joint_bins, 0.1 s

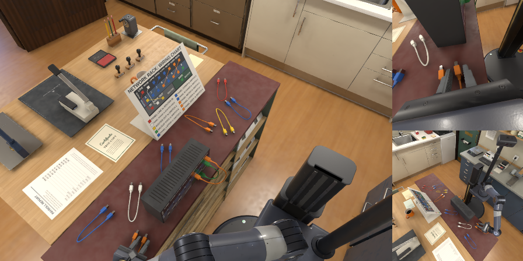R joints 42 67 53 138 -97 135, 331 -437 896, -80 -18 -57, -21 98 0, 28. Torso joints 494. Base. Camera 421 -129 2005, -48 -32 -82, -57 82 0

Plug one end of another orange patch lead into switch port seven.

128 128 128 128 128 128 65 128 128 128 128
